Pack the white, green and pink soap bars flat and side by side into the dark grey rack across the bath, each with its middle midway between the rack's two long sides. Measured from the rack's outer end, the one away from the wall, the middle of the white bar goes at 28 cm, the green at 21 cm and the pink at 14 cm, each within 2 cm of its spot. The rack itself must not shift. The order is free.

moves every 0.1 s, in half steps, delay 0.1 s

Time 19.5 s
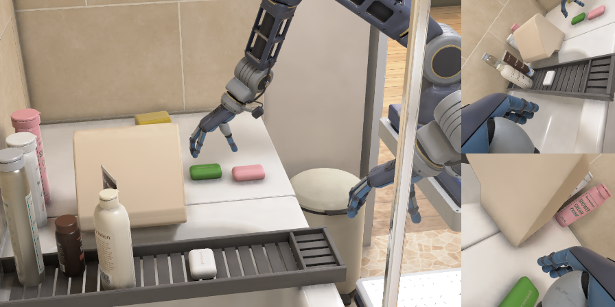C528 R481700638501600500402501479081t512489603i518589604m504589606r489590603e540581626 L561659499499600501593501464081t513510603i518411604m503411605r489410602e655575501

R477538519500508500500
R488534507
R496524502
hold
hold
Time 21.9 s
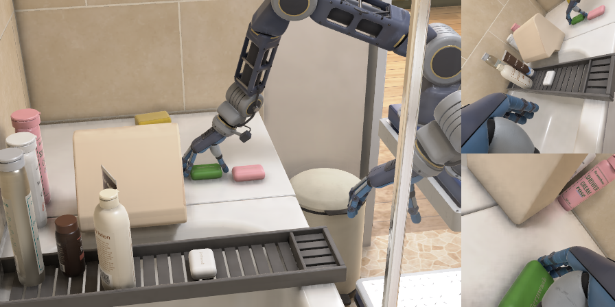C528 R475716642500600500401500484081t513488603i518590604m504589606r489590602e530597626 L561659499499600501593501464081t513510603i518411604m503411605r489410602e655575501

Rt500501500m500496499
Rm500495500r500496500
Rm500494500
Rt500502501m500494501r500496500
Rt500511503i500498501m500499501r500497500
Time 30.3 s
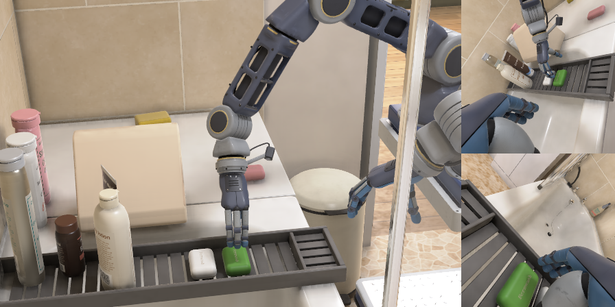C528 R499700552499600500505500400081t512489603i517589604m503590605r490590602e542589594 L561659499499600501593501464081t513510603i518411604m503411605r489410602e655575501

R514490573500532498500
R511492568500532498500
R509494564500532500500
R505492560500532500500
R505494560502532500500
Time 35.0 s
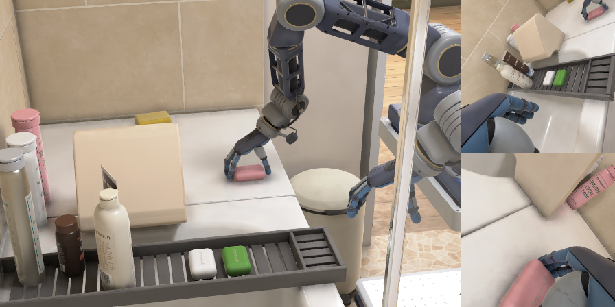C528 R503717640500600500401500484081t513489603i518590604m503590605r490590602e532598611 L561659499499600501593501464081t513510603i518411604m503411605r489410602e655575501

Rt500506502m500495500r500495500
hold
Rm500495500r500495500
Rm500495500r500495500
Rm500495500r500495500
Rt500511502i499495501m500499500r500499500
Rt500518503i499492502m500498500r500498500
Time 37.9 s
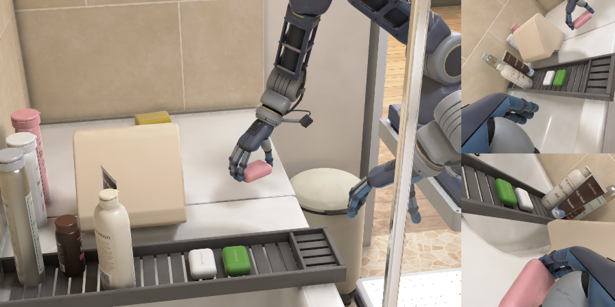C528 R507698606500600501424500435079t512494604i518587604m503585605r490585602e548577601 L561659499499600501593501464081t513510603i518411604m503411605r489410602e655575501

R509496441500466500500
R511496441500468500500
R511496439500468500500
R511494439500466500500
R509498443498466500500
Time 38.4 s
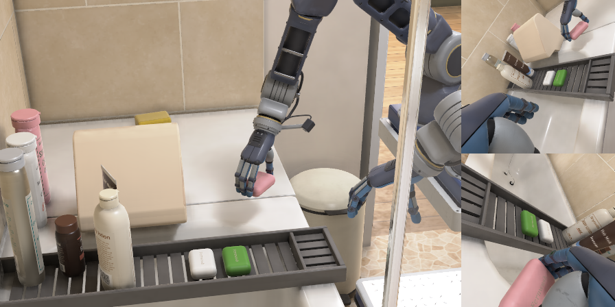C528 R509697590500600501447501415079t512494604i518587604m503585605r490585602e550577596 L561659499499600501593501464081t513510603i518411604m503411605r489410602e655575501

R509502445498466500500
R507502446500468500500
R507498442500468500500
R507500440500466500500t500518502i500493502r500496501
R509502437500466500500
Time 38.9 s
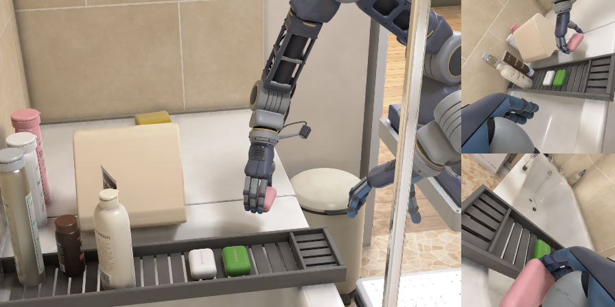C528 R511698575500600501476501403079t512494604i518587604m503585605r490585602e551579592 L561659499499600501593501464081t513510603i518411604m503411605r489410602e655575501

R511502433500468500500
R513504431500468500500
R512514425498470500500
R510524425498474500500
R509532437500480500500
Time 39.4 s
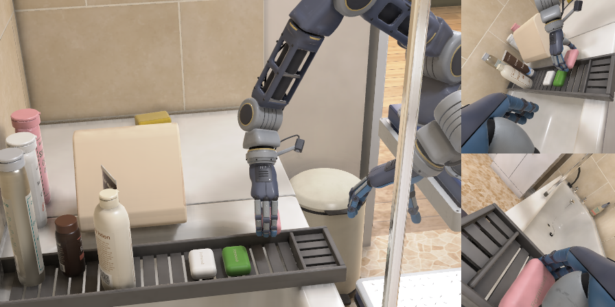C528 R514701555500600500505500400080t512494604i518588604m503585605r490585603e552584584 L561659499499600501593501464081t513510603i518411604m503411605r489410602e655575501

R508532454500484500500
R505532470
R503532484500496502500
R502528494
R502524500
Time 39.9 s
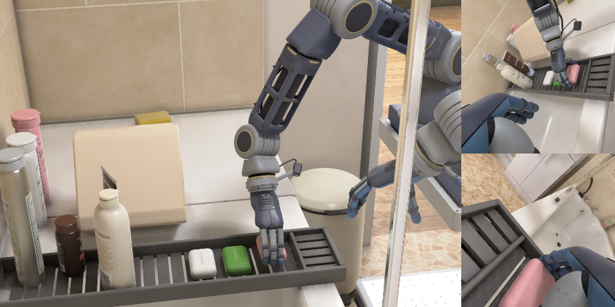C528 R516710546499600501516501401080t512494604i518588604m503585605r490586603e550593578 L561659499499600501593501464081t513510603i518411604m503411605r489410602e655575501

R502518500
R502514500
R502508500
hold
hold
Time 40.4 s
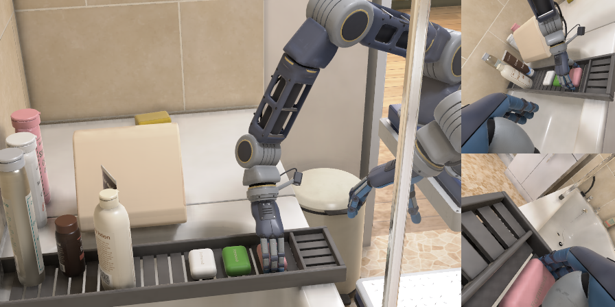C528 R516714546499600501516501401080t512494604i518588604m503585605r490586603e548597577 L561659499499600501593501464081t513510603i518411604m503411605r489410602e655575501

Rt500513502i500493502m500494500r500497501
Rt500504501i500498501m500498500r500499500
Rt500499500i500501500m500501500r500501500
Rt500497499i500502499m500503500r500503500
Rt500497499i500503499m500503500
hold
Rt500497500i500501500
Rt500499500i500498501m500501500r500501500
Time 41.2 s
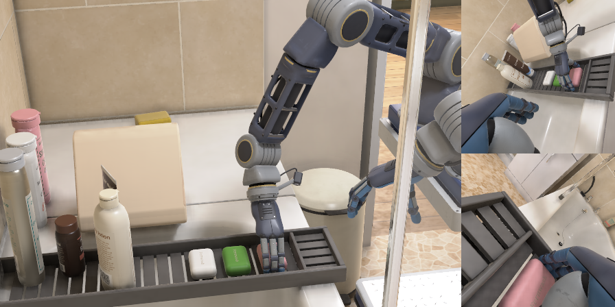C528 R516714546499600501515501401081t513489603i518593603m503589605r489589603e548597577 L561659499499600501593501464081t513510603i518411604m503411605r489410602e655575501

Ri500497501
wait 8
R500488500
R500478500
R500468500
R500462502e516476499
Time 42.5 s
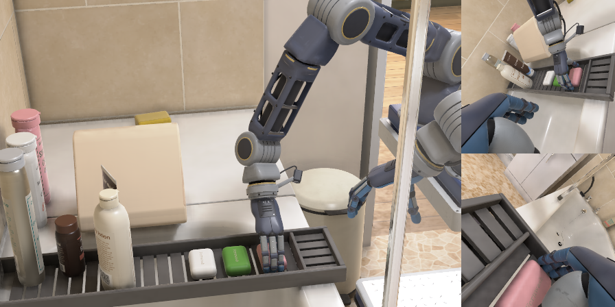C528 R516712545499600501515501401081t513489603i518590604m503589605r489590603e549595578 L561659499499600501593501464081t513510603i518411604m503411605r489410602e655575501

R500452504i500499501
R501446512500504498500
R501442528500510498500
R504442546500514500500
R505444562500520500500
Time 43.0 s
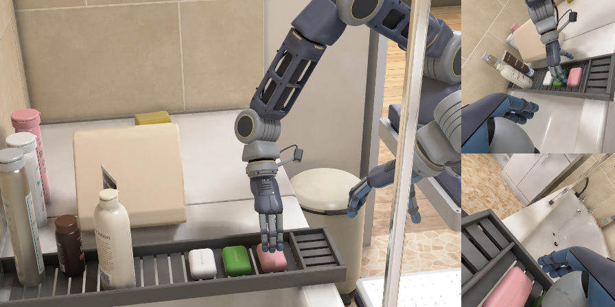C528 R515700548500600501512501401081t513489603i518589604m503589605r489590603e554585580 L561659499499600501593501464081t513510603i518411604m503411605r489410602e655575501

R506446572500524500500
R510450576500526500500e526448541
R512452576500528500500e530450539
R512458576500530500500e528456539
R512466574500530500500
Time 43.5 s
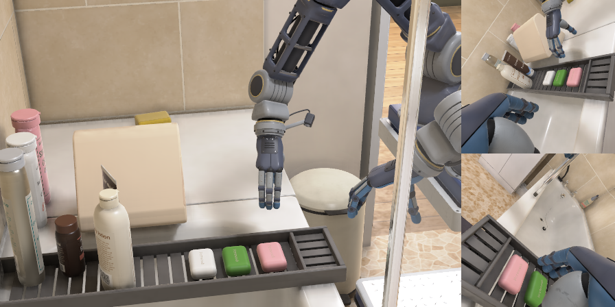C528 R517686567500600500490500401081t513489603i518589604m503589605r489590603e560571591 L561659499499600501593501464081t513510603i518411604m503411605r489410602e655575501

R511474566500528500500
R509478556500524500500
R506482544500520500500
R504486534500518500500
R505488528502514500500
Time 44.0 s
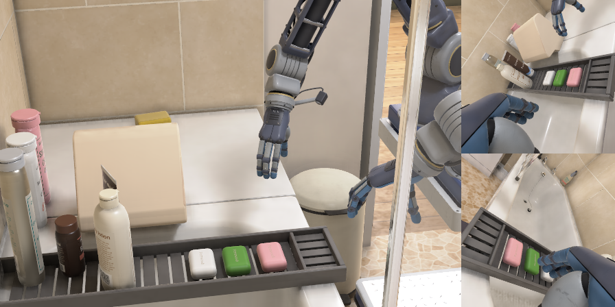C528 R519679583500600500466500406081t513489603i518589604m503589605r489590603e565563600 L561659499499600501593501464081t513510603i518411604m503411605r489410602e655575501

R507490524502512500500
R507492520500510500500
R503494518500506500500
R503496512500504500500
hold
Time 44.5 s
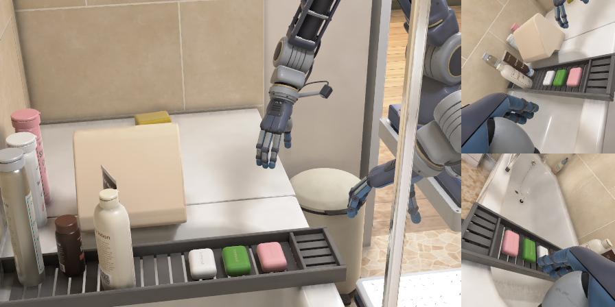C528 R520677589500600501457501410081t513489603i518589604m503589605r489590603e568560603 L560659499499600501593501464081t513510603i518411604m503411605r489410602e655575501

hold
hold
hold
hold
hold
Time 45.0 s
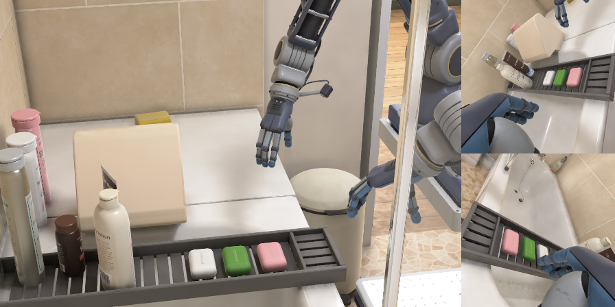C528 R520677589500600501456501410081t513489603i518589604m503589605r489590603e568560604 L560659499499600501593501464081t513510603i518411604m503411605r489410602e655575501

hold
hold
hold
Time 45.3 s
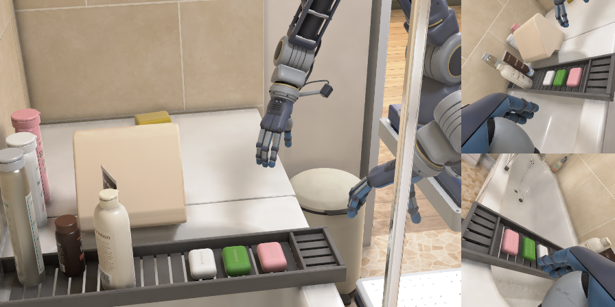C528 R520677589500600501456501410081t513489603i518589604m503589605r489590603e568560604 L560659499499600501593501464081t513510603i518411604m503411605r489410602e655575501

hold
hold
hold
hold
hold
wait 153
done
